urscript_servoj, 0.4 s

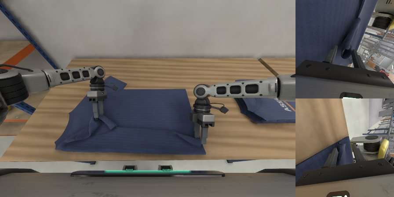R joints 78 47 -119 101 113 -85 -44, 234 -234 841, -74 0 -67, -67 0 74, 46. L joints 71 36 -103 68 110 -103 -59, 352 251 842, -74 -1 -67, -67 0 74, 46. Torso joints 450. Base. Head 0 54. Camera 113 0 1313, 58 0 -81, 0 -100 0
servoj([1.3665, 0.8253, -2.0790, 1.7552, 1.9767, -1.4814, -0.7697]) # right
rq_move(150) # right
servoj([1.2441, 0.6269, -1.8009, 1.1812, 1.9281, -1.7955, -1.0235]) # left
rq_move(148) # left
set_torso([0.450])
set_base([0.000, 0.000, 0.0000])
set_head([0.0004, 0.9494])

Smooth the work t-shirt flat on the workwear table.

servoj([1.4007, 0.7910, -2.0813, 1.6942, 2.0201, -1.5141, -0.8010]) # right
servoj([1.2587, 0.5812, -1.7882, 1.0856, 1.9287, -1.8408, -1.0648]) # left
